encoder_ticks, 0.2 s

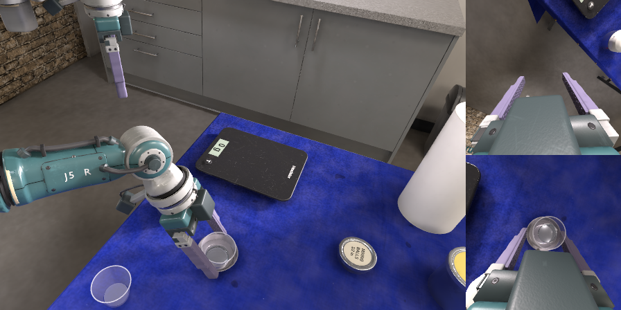R joints -3 40 -9 92 22 -64 43, 337 -381 17, 37 -21 -91, -49 -87 0, 67. L joints 49 2 -68 106 52 -115 87, 241 -22 161, 0 0 -100, 0 -100 0, 80. Torso joints 699. Camera 240 -651 499, 29 68 -67, 94 -35 5
2015,2499,1946,3093,2299,1324,2533,67,2609,2071,1270,3249,2638,738,3034,80,699

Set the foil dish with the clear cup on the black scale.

2015,2499,1946,3093,2299,1324,2533,65,2608,2071,1270,3249,2638,738,3035,80,699
